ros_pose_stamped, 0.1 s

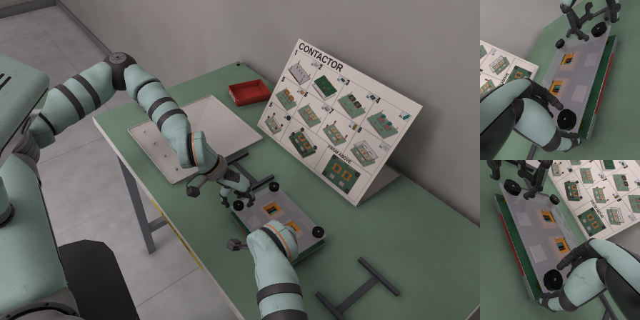R 512 -155 917, 0 0 -100, 86 51 0, 27, tips 13 12 104, 12 66 105, 5 37 62. L 503 15 917, 1 0 -100, -87 50 -1, 27, tips 12 -12 104, 13 -66 105, 5 -37 63. Base. Camera 211 -488 1647, 36 61 -70, 86 -51 0
right_pose: {position: {x: 0.5123, y: -0.1554, z: 0.9170}, orientation: {x: -0.497, y: -0.868, z: 0.000, w: 0.002}}
right_gripper: {position: 0.0271}
right_thumb: {thumb_x: 0.0127, thumb_y: 0.0118, thumb_z: 0.1044}
right_index: {index_x: 0.0125, index_y: 0.0665, index_z: 0.1050}
right_middle: {middle_x: 0.0051, middle_y: 0.0365, middle_z: 0.0622}
left_pose: {position: {x: 0.5034, y: 0.0154, z: 0.9167}, orientation: {x: -0.502, y: 0.865, z: -0.001, w: 0.003}}
left_gripper: {position: 0.0267}
left_thumb: {thumb_x: 0.0124, thumb_y: -0.0122, thumb_z: 0.1043}
left_index: {index_x: 0.0127, index_y: -0.0663, index_z: 0.1052}
left_middle: {middle_x: 0.0053, middle_y: -0.0367, middle_z: 0.0626}
base: {forward: 0.0000, left: 0.0000, turn_left: 0.000}

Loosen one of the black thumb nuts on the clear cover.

right_pose: {position: {x: 0.5123, y: -0.1553, z: 0.9171}, orientation: {x: -0.497, y: -0.868, z: -0.001, w: 0.002}}
right_gripper: {position: 0.0263}
right_thumb: {thumb_x: 0.0128, thumb_y: 0.0132, thumb_z: 0.1044}
right_index: {index_x: 0.0124, index_y: 0.0651, index_z: 0.1050}
right_middle: {middle_x: 0.0058, middle_y: 0.0366, middle_z: 0.0624}
left_pose: {position: {x: 0.5036, y: 0.0153, z: 0.9162}, orientation: {x: -0.502, y: 0.865, z: -0.001, w: 0.002}}
left_gripper: {position: 0.0270}
left_thumb: {thumb_x: 0.0125, thumb_y: -0.0120, thumb_z: 0.1043}
left_index: {index_x: 0.0126, index_y: -0.0671, index_z: 0.1053}
left_middle: {middle_x: 0.0052, middle_y: -0.0366, middle_z: 0.0619}
base: {forward: 0.0001, left: -0.0001, turn_left: 0.000}
